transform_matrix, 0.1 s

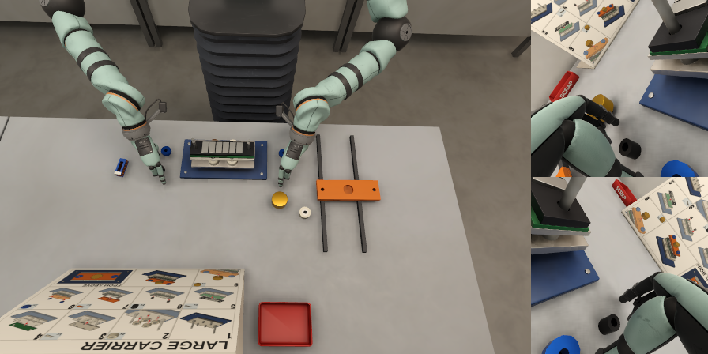R 463 -231 18, 0 0 -100, 94 34 0, 51, tips 12 -4 105, 13 82 106, 5 36 62. L 465 115 18, 0 0 -100, -94 35 0, 50, tips 13 4 105, 13 -82 105, 5 -36 62. Base. Camera 814 41 792, -39 2 -92, -1 100 3
right matrix: -0.336 0.942 0.003 0.463 0.942 0.336 0.000 -0.231 -0.001 0.003 -1.000 0.018; gripper: 0.051; thumb: 0.012 -0.004 0.105; index: 0.013 0.082 0.106; middle: 0.005 0.036 0.062
left matrix: -0.346 -0.938 0.001 0.465 -0.938 0.346 0.002 0.115 -0.002 0.000 -1.000 0.018; gripper: 0.050; thumb: 0.013 0.004 0.105; index: 0.013 -0.082 0.105; middle: 0.005 -0.036 0.062
base: 0.000 0.000 0.000

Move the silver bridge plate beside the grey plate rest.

right matrix: -0.328 0.945 -0.002 0.462 0.944 0.328 0.017 -0.229 0.017 0.004 -1.000 0.039; gripper: 0.050
left matrix: -0.342 -0.940 -0.004 0.465 -0.940 0.342 -0.013 0.114 0.013 0.000 -1.000 0.038; gripper: 0.051; index: 0.013 -0.082 0.106
